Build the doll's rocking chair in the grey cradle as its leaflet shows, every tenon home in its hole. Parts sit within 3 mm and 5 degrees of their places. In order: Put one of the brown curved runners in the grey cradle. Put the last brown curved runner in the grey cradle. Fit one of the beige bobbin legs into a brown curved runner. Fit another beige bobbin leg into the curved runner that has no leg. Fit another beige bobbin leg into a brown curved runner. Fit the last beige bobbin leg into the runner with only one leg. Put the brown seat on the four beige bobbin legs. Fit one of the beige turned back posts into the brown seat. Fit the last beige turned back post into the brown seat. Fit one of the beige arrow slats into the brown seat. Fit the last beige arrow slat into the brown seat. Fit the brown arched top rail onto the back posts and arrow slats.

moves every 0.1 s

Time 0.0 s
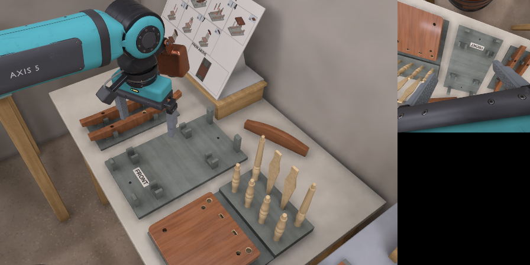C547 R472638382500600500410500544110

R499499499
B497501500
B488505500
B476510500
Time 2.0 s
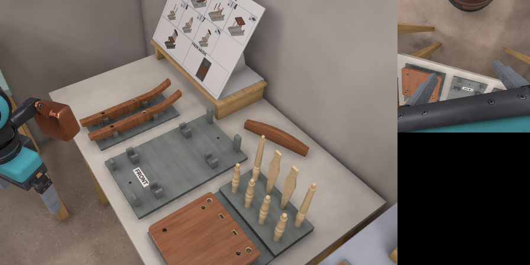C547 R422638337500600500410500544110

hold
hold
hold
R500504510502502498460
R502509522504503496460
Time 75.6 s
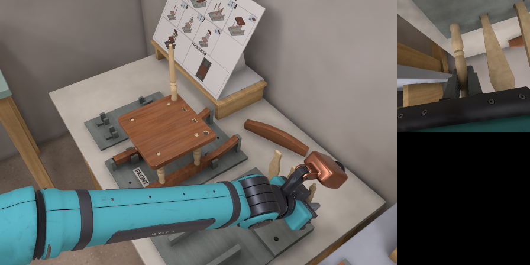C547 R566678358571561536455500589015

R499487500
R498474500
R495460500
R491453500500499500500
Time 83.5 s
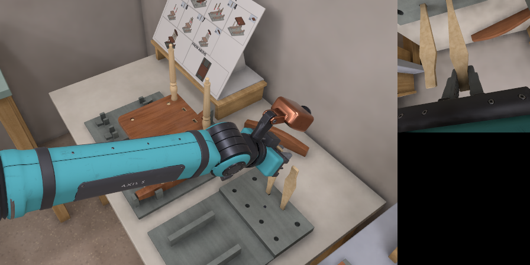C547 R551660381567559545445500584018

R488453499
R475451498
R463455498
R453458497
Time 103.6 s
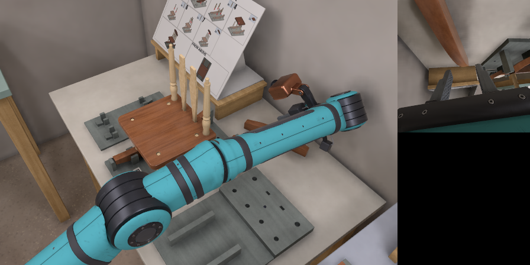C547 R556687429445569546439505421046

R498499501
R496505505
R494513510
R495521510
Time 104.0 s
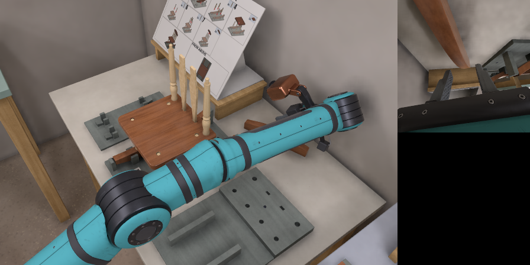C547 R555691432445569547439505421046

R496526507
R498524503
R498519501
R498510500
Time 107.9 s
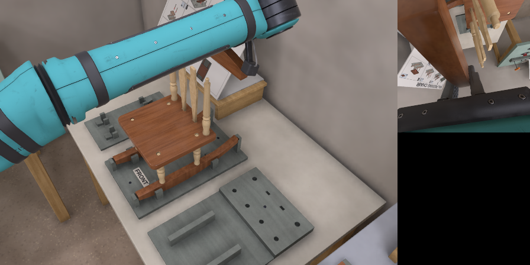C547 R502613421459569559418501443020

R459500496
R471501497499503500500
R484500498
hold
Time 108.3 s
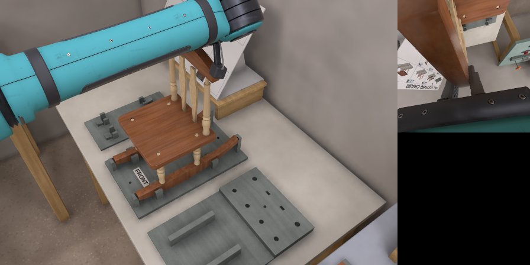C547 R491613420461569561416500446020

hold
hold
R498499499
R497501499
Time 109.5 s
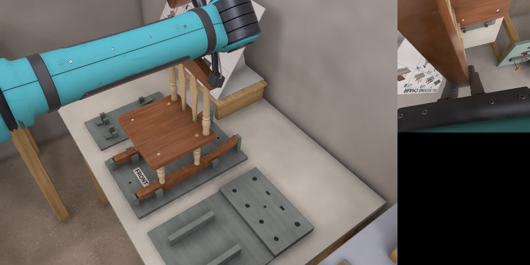C547 R490618420460569561416500445020

R499504500
hold
R498501499500500500500
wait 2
R499501500
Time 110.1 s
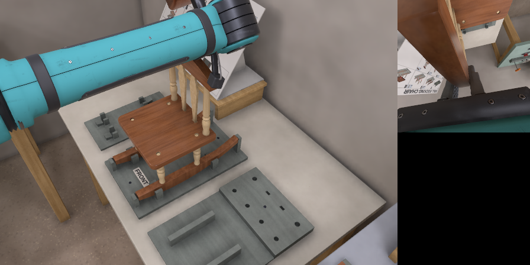C547 R490619420461569561416500445020

R499500500500500500524
R499499500
hold
R498496499
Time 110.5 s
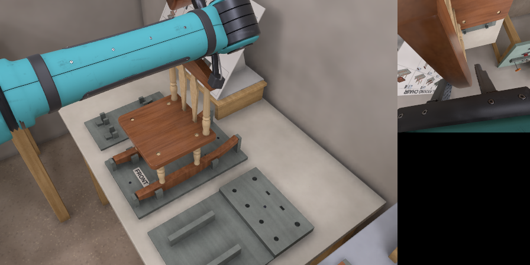C547 R490619420460569560416500445044

hold
hold
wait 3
R501489496
R504478491
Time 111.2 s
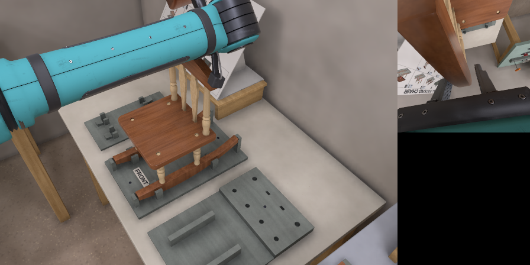C547 R490618420460569560416500445044

R508466484500501500500
R509462479500502500500
R507464470500507500500
R503471461500513500500
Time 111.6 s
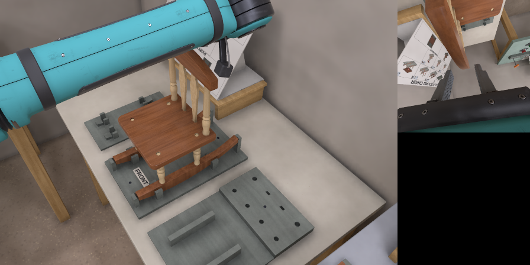C547 R494606412462569562414500448044

R499479454500518500500
R497486452500520500500
R497490454500519500500
R497492458500518499500
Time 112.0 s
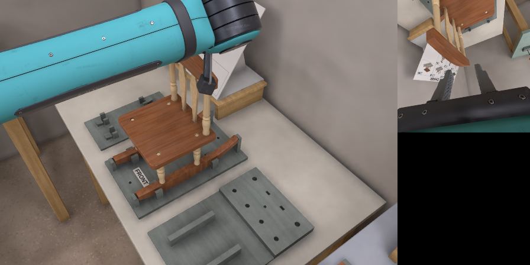C547 R494600395477569569405499470044

R497493467500514499500
R497495477500510499500
R498497487
R499498495499502500500
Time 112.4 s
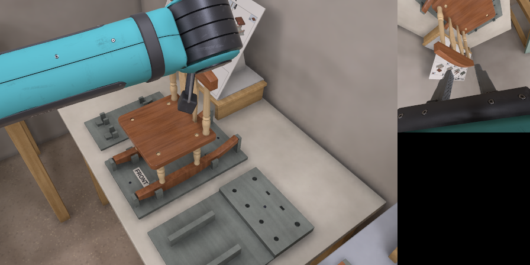C547 R493598386488569572401500484044

hold
hold
hold
hold
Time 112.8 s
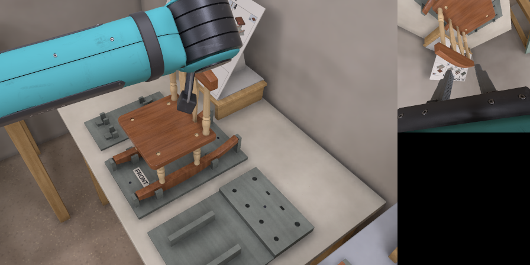C547 R493598385488569571401499484044

hold
R498499499
hold
hold
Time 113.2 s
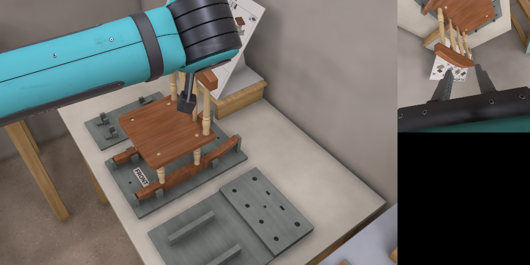C547 R493598385488569571401500484044

R498498499
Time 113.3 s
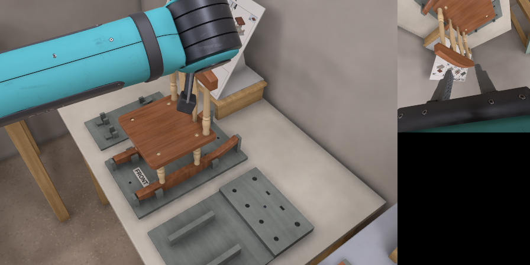C547 R493598385488569571401500484044

hold
hold
hold
hold
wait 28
done
